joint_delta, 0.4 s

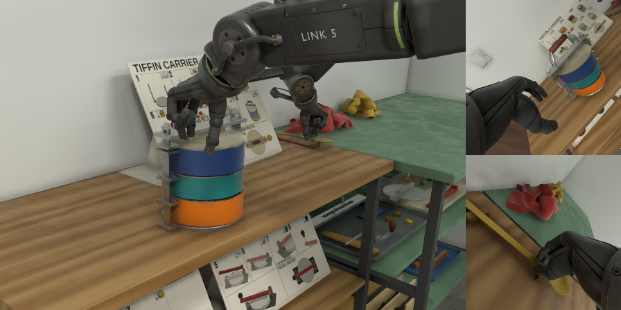R joints 62 45 -117 50 72 -67 141, 435 -522 32, -2 -1 -100, -45 -89 2, 7, tips 13 29 105, 20 49 105, 6 48 105, -8 34 48, -18 35 43. L joints 45 59 -61 94 83 -34 -20, 557 246 214, 15 -13 -98, -74 65 -19, 46, tips 13 -10 105, 20 -69 105, 6 -69 105, -8 -34 56, -18 -33 50. Torso joints 906. Base. Camera 366 941 414, 19 -94 -29, -98 -21 3

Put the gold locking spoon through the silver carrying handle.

R506509497520491500515493t501514495i499494498m499493496r500501499l500499500 Lt500500500i500500500l500500500 B500500500
